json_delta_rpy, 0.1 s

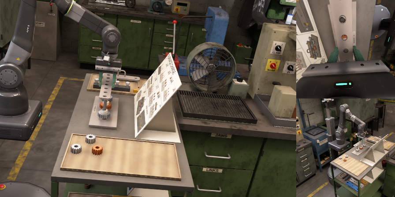R 481 5 144, 0 -1 -100, -100 -1 0, 46. Base. Camera 540 -1416 737, 9 91 -41, 99 -3 13

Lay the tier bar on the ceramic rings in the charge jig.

{"arm": {"position": {"x": 0.7, "y": -0.4, "z": -1.7}, "grip": 0.33}}
